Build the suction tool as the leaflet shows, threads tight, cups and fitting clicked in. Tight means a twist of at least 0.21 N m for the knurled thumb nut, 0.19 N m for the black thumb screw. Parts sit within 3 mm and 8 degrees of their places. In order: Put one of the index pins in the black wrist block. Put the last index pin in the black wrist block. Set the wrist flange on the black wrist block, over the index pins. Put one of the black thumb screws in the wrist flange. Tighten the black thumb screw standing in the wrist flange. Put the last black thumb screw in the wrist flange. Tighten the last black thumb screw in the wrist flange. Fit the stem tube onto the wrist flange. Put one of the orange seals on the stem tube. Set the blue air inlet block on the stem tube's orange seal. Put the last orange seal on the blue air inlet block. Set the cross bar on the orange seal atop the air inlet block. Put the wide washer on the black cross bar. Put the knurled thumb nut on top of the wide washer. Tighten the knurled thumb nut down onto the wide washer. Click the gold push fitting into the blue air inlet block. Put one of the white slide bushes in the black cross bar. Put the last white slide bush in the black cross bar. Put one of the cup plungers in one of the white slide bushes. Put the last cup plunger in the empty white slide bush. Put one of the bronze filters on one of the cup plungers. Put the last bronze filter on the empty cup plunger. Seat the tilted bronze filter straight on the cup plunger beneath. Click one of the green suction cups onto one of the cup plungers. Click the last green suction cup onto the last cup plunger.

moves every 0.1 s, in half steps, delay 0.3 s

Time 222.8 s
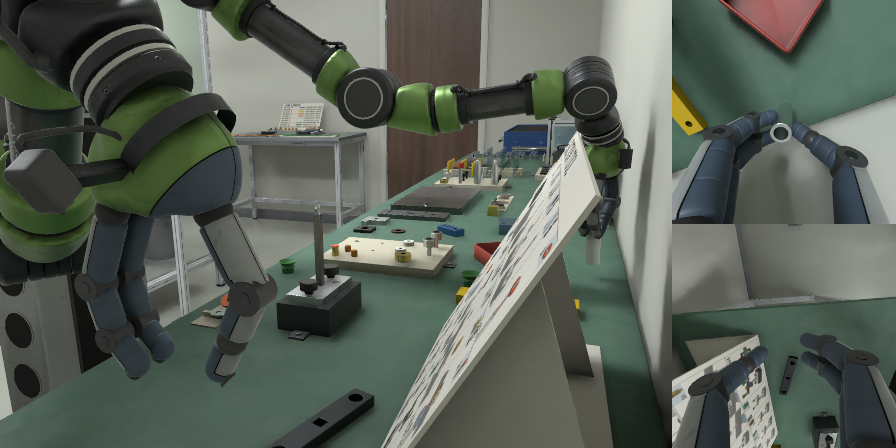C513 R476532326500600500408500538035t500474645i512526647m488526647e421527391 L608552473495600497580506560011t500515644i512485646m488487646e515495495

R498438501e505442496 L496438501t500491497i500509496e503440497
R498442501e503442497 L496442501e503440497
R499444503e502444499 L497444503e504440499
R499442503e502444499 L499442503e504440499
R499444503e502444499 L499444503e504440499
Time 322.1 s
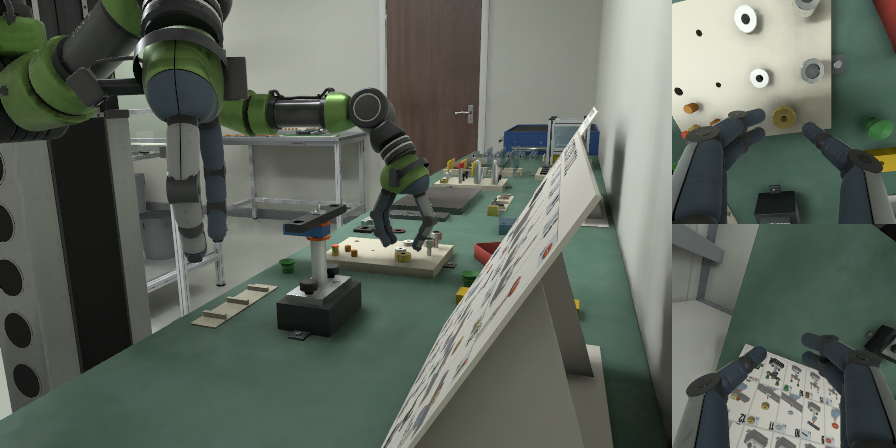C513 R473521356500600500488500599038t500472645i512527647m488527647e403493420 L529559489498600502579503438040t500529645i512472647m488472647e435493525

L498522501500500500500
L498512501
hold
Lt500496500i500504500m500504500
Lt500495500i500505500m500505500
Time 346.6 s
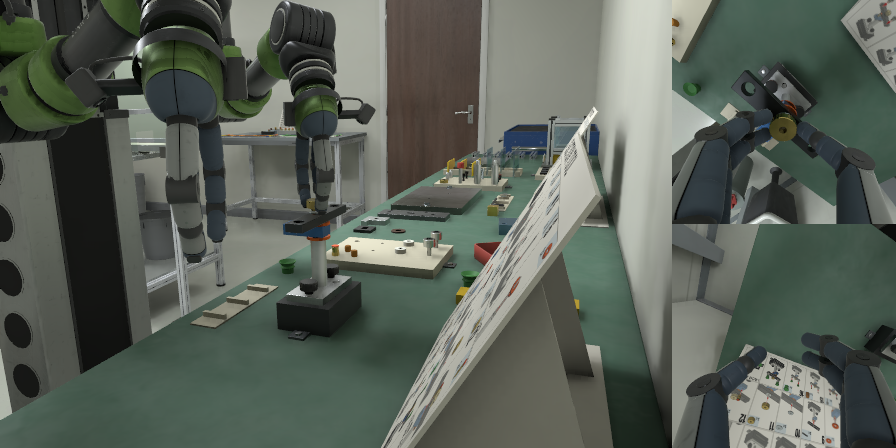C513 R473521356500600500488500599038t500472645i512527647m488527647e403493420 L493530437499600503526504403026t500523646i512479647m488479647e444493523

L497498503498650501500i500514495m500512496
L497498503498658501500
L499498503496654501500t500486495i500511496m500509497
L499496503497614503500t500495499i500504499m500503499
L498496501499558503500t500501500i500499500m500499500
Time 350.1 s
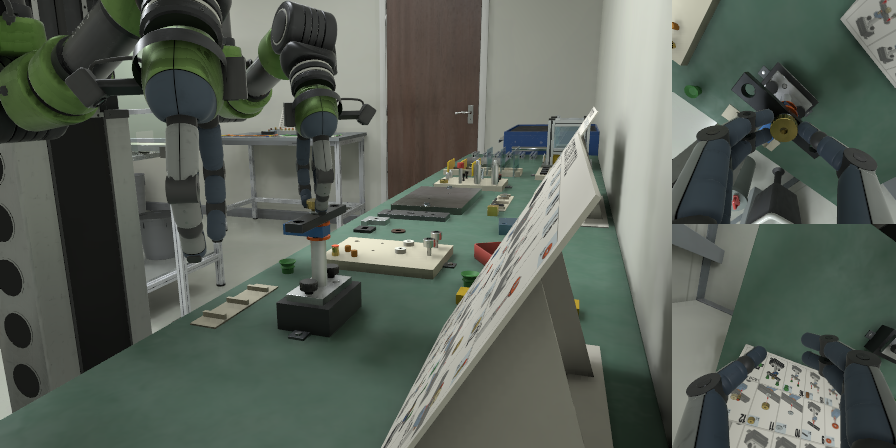C513 R473521356500600500488500599038t500472645i512527647m488527647e403493420 L493530437499600503525504403027t500524645i512480647m488480646e444493523

L496498501500632500500t500485495i500512496m500511497
L496498501498652501500t500481492i500514494m500513495
L496498501498658501500t500482493i500513495m500512496
L497498503499652503500t500488496i500509497m500508497
L497498503499612503500t500496499i500503499m500503499
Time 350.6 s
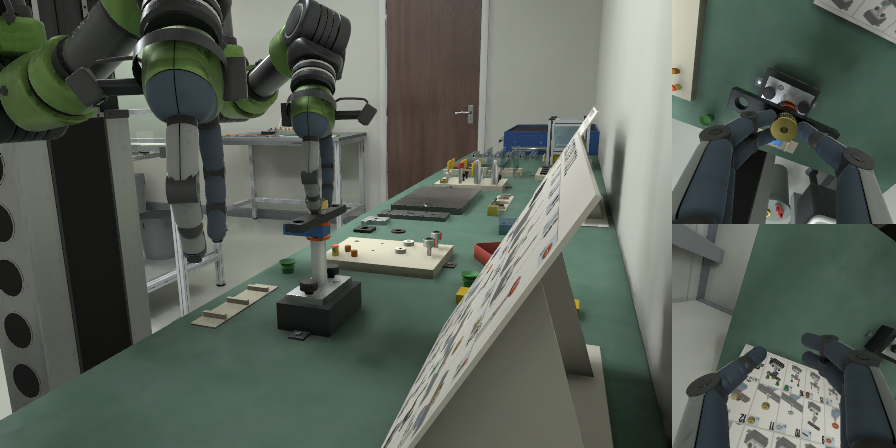C513 R473521356500600500488500599038t500472645i512527647m488527647e403493420 L493530437501600505479505402020t500521644i512484646m488484646e446493521

L496498501499556503500t500501500i500499500m500499500
L498498501499478503500t500503500i500498500m500498500
L500498500500414500500t500504500i500497500m500497500
L502500499500370500500t500505500i500497500m500496500
L500500500500350500500t500505501i500493500m500493500
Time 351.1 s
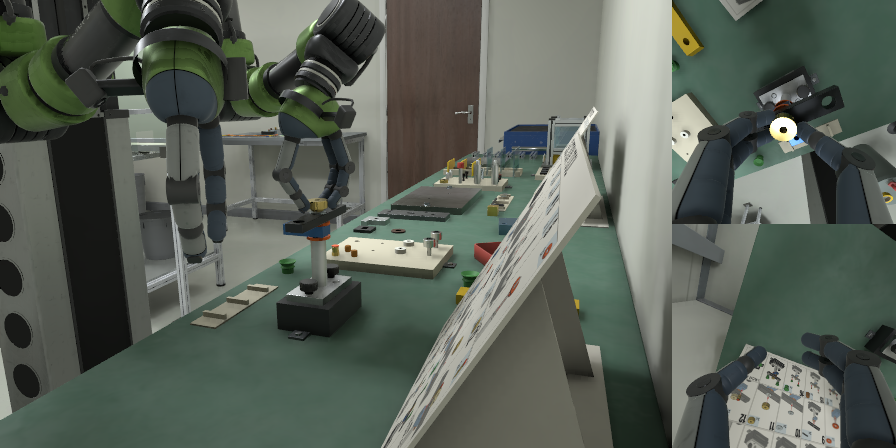C513 R473521356500600500488500599038t500472645i512527647m488527647e403493420 L493530437503600502417504445022t500521644i512482646m488482646e453492512

L501498502497342499500t500503501
L502496499497348497500t500501501
L501496497495388497500
hold
Lm500499501
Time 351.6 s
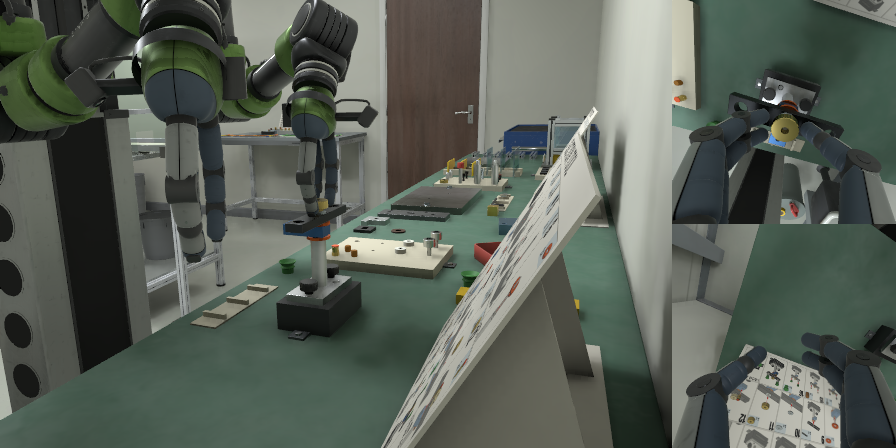C513 R472521356500600500488500599038t500472645i512527647m488527647e403493420 L493530437499600506489506401035t500528645i512475646m488475646e447493519

hold
L499498503499496498500
L499498503
hold
hold
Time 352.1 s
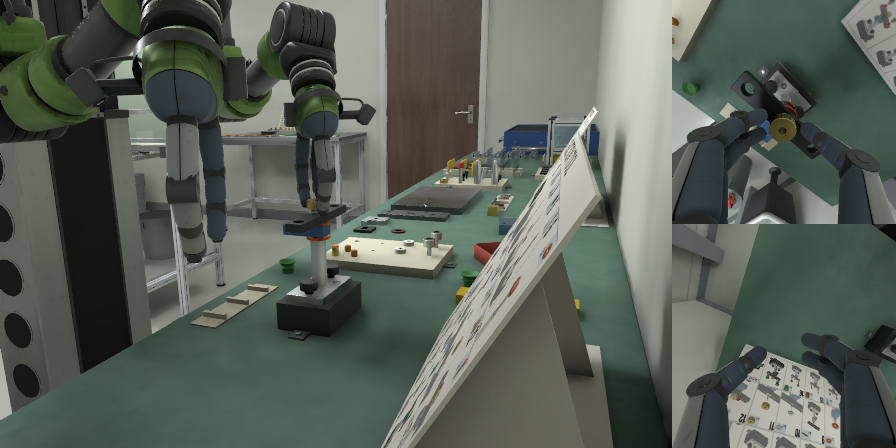C513 R473521356500600500488500599038t500472645i512527647m488527647e403493420 L494530437499600503527503404037t500527646i512474646m488473647e444493523

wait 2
L498498501500502500500t500495500i500504501m500506500
L496496501
Lt500495500i500504500m500506500
L496498501500510500500t500496500i500506500m500505500
L497500503500548500500t500493498i500506498m500506498
L497500503500594500500t500485494i500512496m500511496
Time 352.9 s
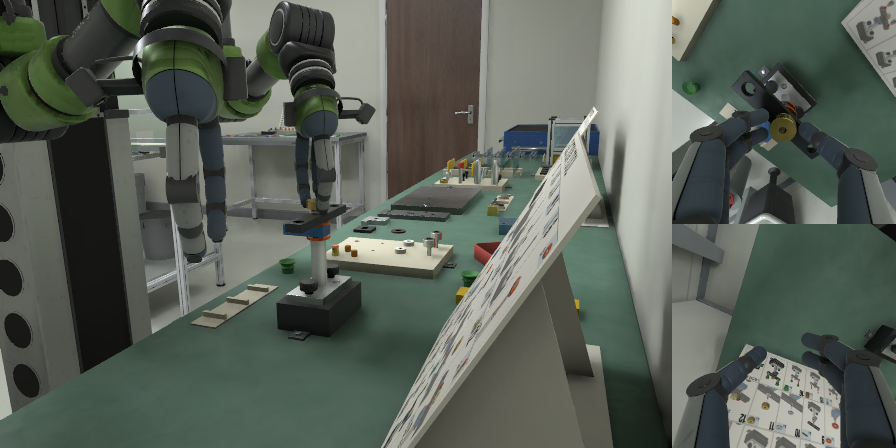C513 R473521356500600500488500599038t500472645i512527647m488527647e403493420 L493530437499600503527503404030t500524646i512476647m488477647e444493523

L497500503500630500500t500484494i500511496m500511496
L497498503500650500500t500491497i500505499m500505499
L497498503498658501500t500490496i500505498m500506498
L497498503499654503500t500492498i500504499m500505499
L497498503499614503500t500497499i500502499m500502499
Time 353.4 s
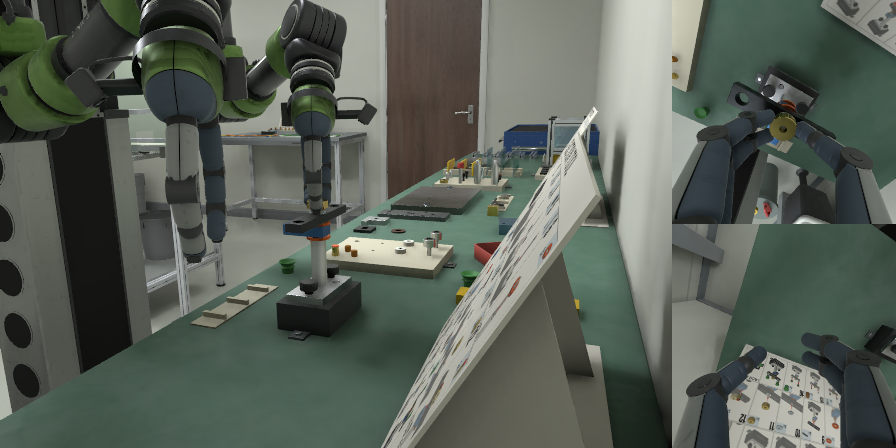C513 R473521356500600500488500599038t500472645i512527647m488527647e403493420 L493530437501600504489504401020t500520645i512482646m488483646e446493521

L499498503499558503500t500501500i500499500m500499500
L499498503499480503500t500502500i500498500m500498500
L499498503501414502500t500503500i500497500m500497500
L499498503500370500500t500504500i500496500m500496500
L499498503500350500500t500506500i500495500m500494500
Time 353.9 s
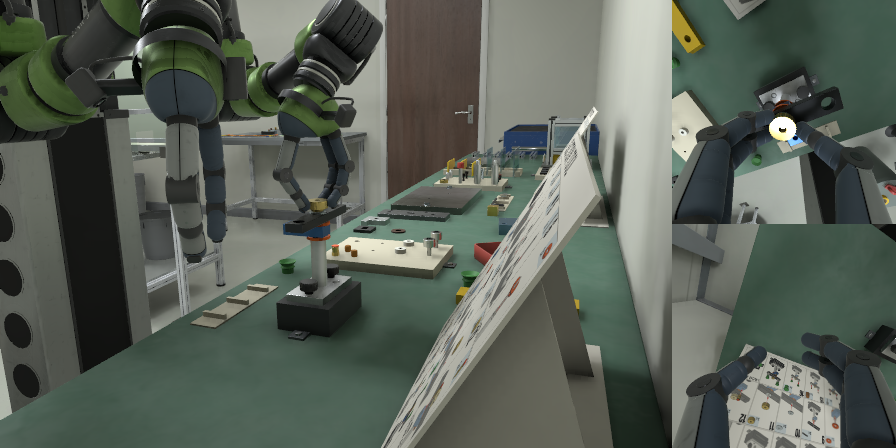C513 R473521356500600500488500599038t500472645i512527647m488527647e403493420 L493530437504600502417504444022t500521645i512481646m488482646e453492512

L500498500497344499500
L499498498497350499500t500497501i500503501m500504501
L499498498495390497500t500496501i500503501m500504501
Lt500496500i500504500m500505500
Li500501500m500502500
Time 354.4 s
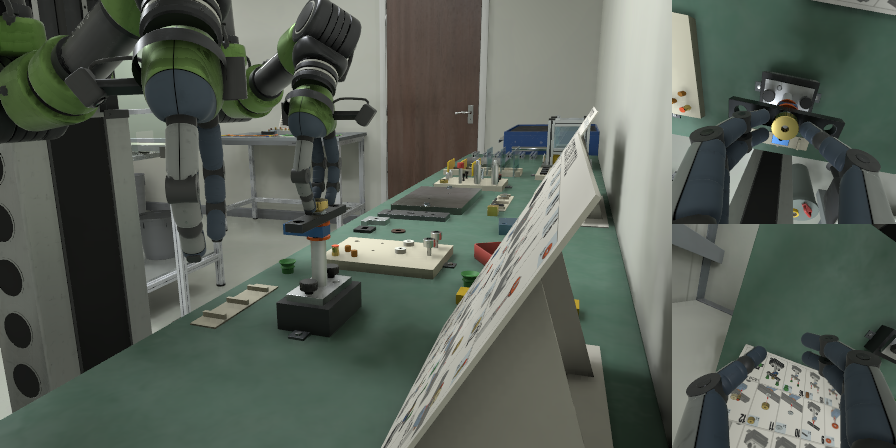C513 R472521356500600500488500599038t500472645i512527647m488527647e403493420 L493530437500600505479505402034t500527645i512476646m488476646e447493519

L498498501499500498500t500493498i500505499m500506498
L499500503500546500500t500486495i500510497m500511496
L497500503500594500500t500499500i500501500m500502500
L497500503500632500500t500493498i500504499m500505499
L496498501500650500500t500487495i500508497m500509497
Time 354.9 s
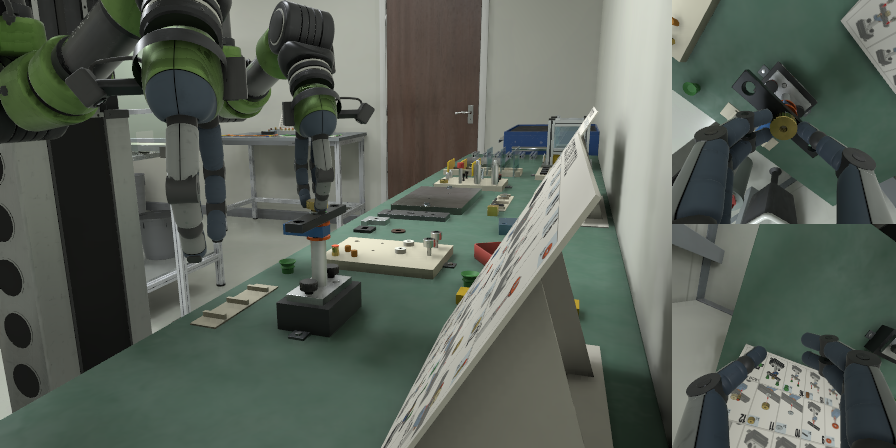C513 R473521356500600500488500599038t500472645i512527647m488527647e403493420 L493530437499600503526503403025t500522645i512479646m488481647e444493523

L496500501498658501500t500485494i500510496m500510496
L496498501499652503500t500489497i500507498m500507498
L496498501499612503500t500497500i500502500m500502500
L498498501499558503500t500502500i500499500m500499500
L498500501499480503500t500504500i500498500m500498500
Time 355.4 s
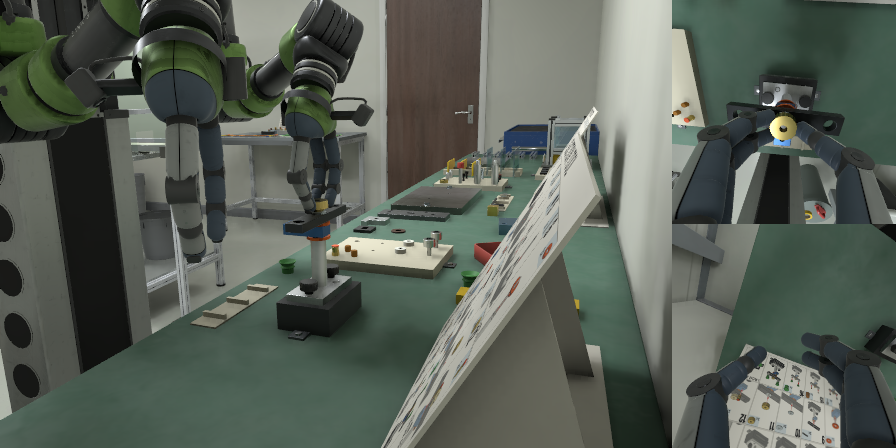C513 R473521356500600500488500599038t500472645i512527647m488527647e403493420 L493530437503600504449505414020t500520644i512482646m488484646e449493517

L500500500500414500500t500505500i500497500m500497500
L500498500500370500500t500505500i500496500m500496500
L499498503500350500500t500503501i500495500m500493500
L499496503497342499500t500502501i500496500
L501496502497348499500t500497501i500504500m500504500
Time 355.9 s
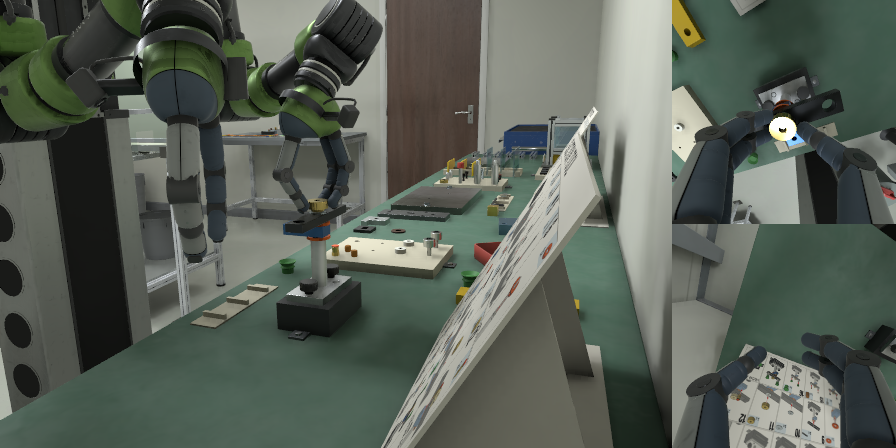C513 R473521356500600500488500599038t500472645i512527647m488527647e403493420 L493530437503600503426504433026t500523645i512479646m488481646e452493513

L500496500495388497500t500495500i500504500m500505500
Lt500495500i500504500
Lt500497499i500501500
L500498500499500498500t500489496i500507498m500507498
L499500503500546500500t500481492i500513495m500513495
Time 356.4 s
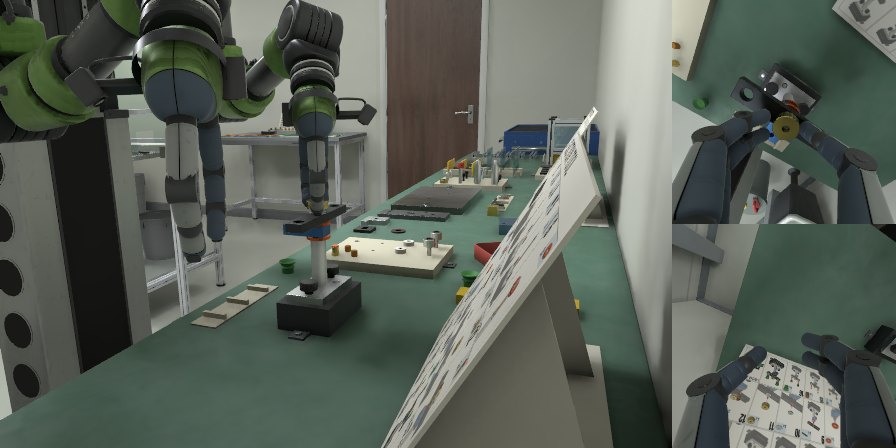C513 R472521356500600500488500599038t500472645i512527647m488527647e403493420 L493530437498600505515505401029t500525646i512478646m488479647e445493522

L497500505500594500500t500479491i500515495m500515494
L497498505500632500500t500482493i500512496m500512496
L497498505498652501500t500482493
L497496503498660501500
L497496503497654503500t500487495i500509497m500508497
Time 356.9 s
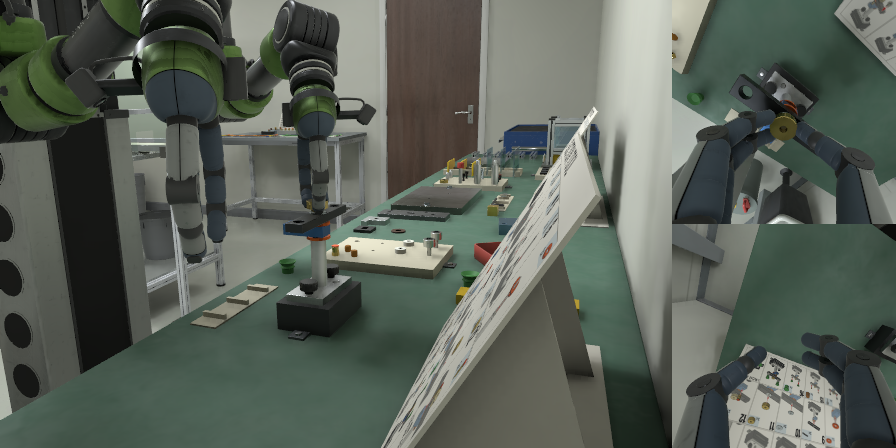C513 R473521356500600500488500599038t500472645i512527647m488527647e403493420 L493530437499600504508504400020t500520644i512483645m488484645e445493522

L497496503497614503500t500496499i500503499m500503499
L497498503499558503500t500501500i500499500m500499500
L498498501501480502500t500502500i500498500m500498500
L498500501500414500500t500503500i500497500m500497500
L498500501500370500500t500504500i500496500m500496500
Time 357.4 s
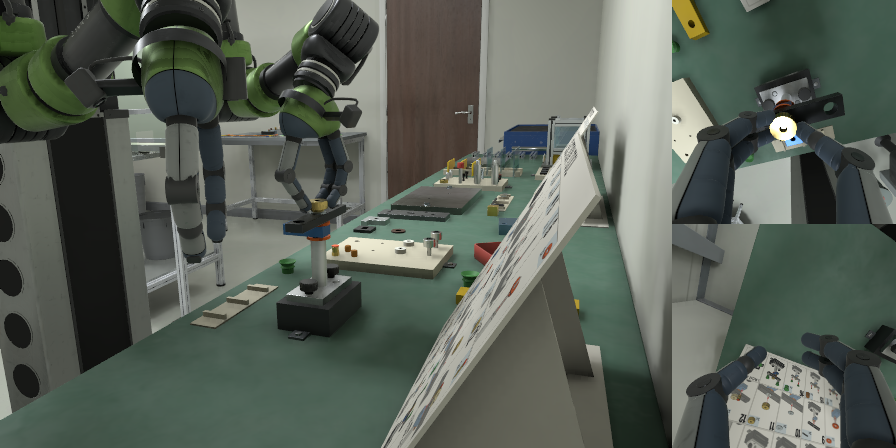C513 R473521356500600500488500599038t500472645i512527647m488527647e403493420 L493530437503600502421504438020t500520644i512482645m488483646e452493513

L499500503498350501500i500497500
L501498502497344499500t500501500i500497500m500496500
L502496499497350499500t500498501i500502501m500502501
L501496497495390497500t500497501
L501496497495436497500t500502501i500503501
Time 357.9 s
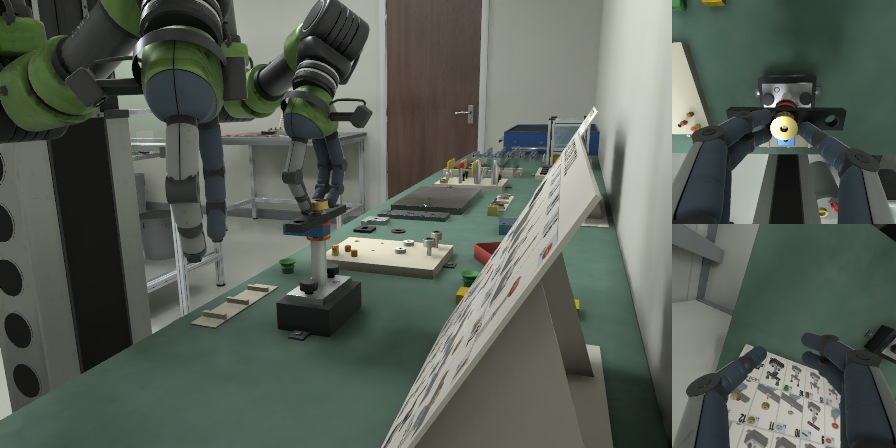C513 R473521356500600500488500599038t500472645i512527647m488527647e403493420 L493530437502600505449505414028t500525644i512478646m488480646e448493518

Lt500498500i500501500m500501500
L500498500499500498500t500487496i500509497m500509497
L499498503500546500500t500478491i500515494m500516494
L496500501500594500500t500478491i500516494m500517494
L494498502500632500500t500484494i500511497m500512496
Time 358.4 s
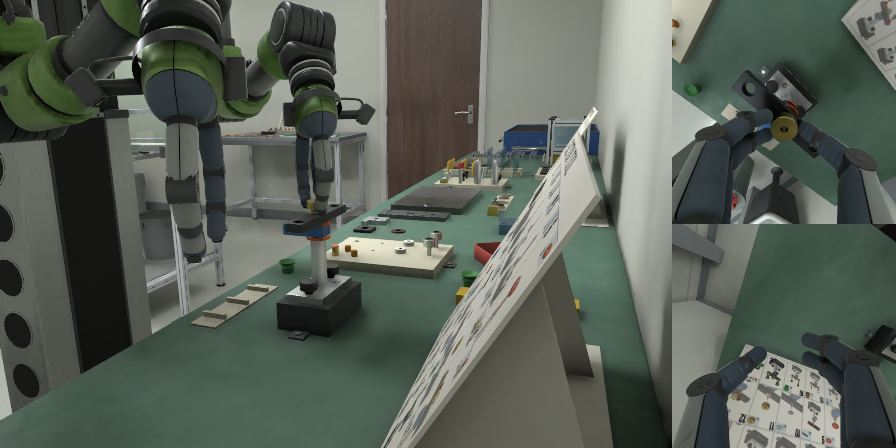C513 R473521356500600500488500599038t500472645i512527647m488527647e403493420 L493530437499600503526504403028t500525646i512479647m488481647e444493523

L495498504498652501500t500484494i500511497m500512496
L495498504498660501500i500510497
L495498504499654503500t500488496i500508497m500509497
L495498504499612503500t500496499i500503499m500503499
L497498503499556503500t500501500i500499500m500499500
